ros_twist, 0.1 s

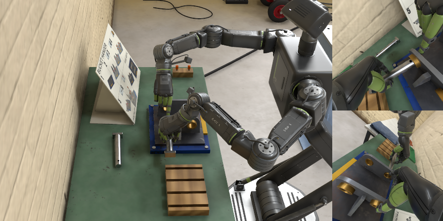R 559 40 963, -1 1 -100, -2 100 1, 70, tips 15 -11 123, 15 106 124, 6 43 74, -10 40 66, -21 40 59. L 555 217 935, -5 -4 -100, -100 -2 5, 9, tips 15 -31 124, 15 -65 125, 7 -45 62, -10 -43 56, -22 -42 51. Base. Camera 646 1501 2072, -4 -79 -61, -100 3 3

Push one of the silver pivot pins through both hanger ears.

right_twist: {linear: {x: 0.000, y: 0.000, z: 0.000}, angular: {x: 0.00, y: 0.00, z: 0.00}}
right_gripper: {position: 0.067}
right_thumb: {thumb_x: 0.000, thumb_y: 0.000, thumb_z: 0.000}
right_index: {index_x: 0.000, index_y: 0.000, index_z: 0.000}
right_middle: {middle_x: 0.000, middle_y: 0.000, middle_z: 0.000}
right_ring: {ring_x: 0.000, ring_y: 0.000, ring_z: 0.000}
right_little: {little_x: 0.000, little_y: 0.000, little_z: 0.000}
left_twist: {linear: {x: 0.001, y: -0.025, z: 0.001}, angular: {x: 0.00, y: 0.00, z: 0.00}}
left_gripper: {position: 0.000}
left_thumb: {thumb_x: 0.000, thumb_y: 0.000, thumb_z: 0.000}
left_index: {index_x: 0.000, index_y: 0.000, index_z: 0.000}
left_middle: {middle_x: 0.000, middle_y: 0.000, middle_z: 0.000}
left_ring: {ring_x: 0.000, ring_y: 0.000, ring_z: 0.000}
left_little: {little_x: 0.000, little_y: 0.000, little_z: 0.000}
cmd_vel: {linear: {x: 0.000, y: 0.000}, angular: {z: 0.00}}
